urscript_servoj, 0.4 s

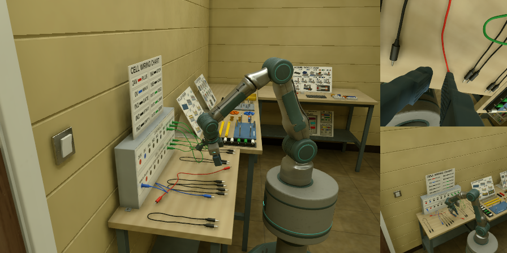R joints -30 17 115 -20 68 -156, 404 125 87, -11 -43 -90, 31 -87 38, 19. Torso joints 28. Base. Camera 125 1365 716, 30 -89 -34, -95 -32 0
servoj([-0.5226, 0.2948, 2.0060, -0.3466, 1.1935, -2.7279])
rq_move(202)
set_torso([0.028])
set_base([0.000, 0.000, 0.0000])

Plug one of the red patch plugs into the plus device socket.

servoj([-0.5230, 0.1259, 2.3218, -0.5851, 0.9281, -2.9456])
